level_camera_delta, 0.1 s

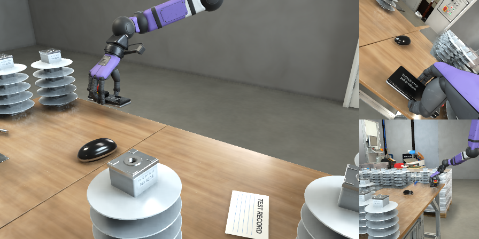R -238 367 960, 0 100 1, -55 1 -84, 49, tips 15 14 122, 21 78 123, 4 78 123, -13 78 120, -28 75 108. Base. Camera 428, 0 42 91, 100 1 0

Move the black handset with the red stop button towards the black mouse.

R501496497500500500485t499521495i500490499m501490498r500497500l500499500
